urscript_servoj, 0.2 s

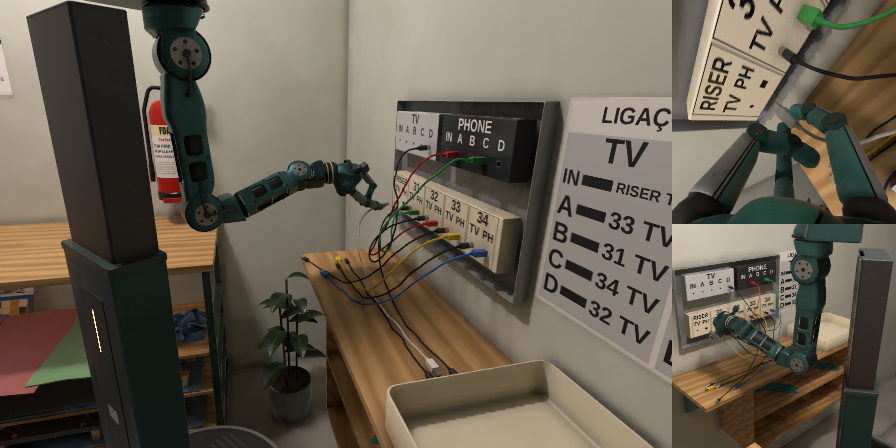R joints 21 -4 115 137 24 36, 509 -237 217, 62 -51 -60, -50 33 -80, 24, tips 0 29 107, 14 8 154, -13 8 154. Torso joints 796. Base. Camera -421 -826 493, 75 60 -30, 63 -78 1
servoj([0.3682, -0.0668, 2.0050, 2.3942, 0.4134, 0.6370])
rq_move(213)
set_thumb([0.000, 0.029, 0.107])
set_index([0.014, 0.008, 0.154])
set_middle([-0.013, 0.008, 0.154])
set_torso([0.796])
set_base([0.000, 0.000, 0.0000])

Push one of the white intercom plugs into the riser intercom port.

servoj([0.3569, 0.0719, 1.9819, 2.5021, 0.6600, 0.5144])
rq_move(239)
set_thumb([0.000, 0.029, 0.106])
set_index([0.009, 0.005, 0.152])
set_middle([-0.008, 0.005, 0.151])
set_base([0.000, 0.000, 0.0002])
